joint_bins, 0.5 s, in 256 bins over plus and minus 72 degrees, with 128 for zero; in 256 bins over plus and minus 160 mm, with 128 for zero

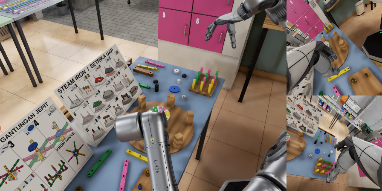R joints 99 59 -45 108 -96 107 -113, 511 -120 328, 0 0 -100, 100 0 0, 104, tips 9 -10 133, 25 112 135, 7 113 135, -11 113 131. L joints 19 79 7 121 116 -86 -33, 475 383 118, 0 0 -100, -25 97 0, 32, tips 15 -27 134, 25 -75 135, 6 -74 135, -11 -44 71. Torso joints 554. Base. Camera 146 769 804, 52 -55 -66, -74 -67 -2

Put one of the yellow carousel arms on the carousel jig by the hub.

128 128 128 128 128 128 128 255 128 128 128 128 128 128 128 128 128 128 128 128 125 126 128 128 126 130 127 76 128 128 128 128 128 128 128 128 128 128 128 128 128 128 128 128
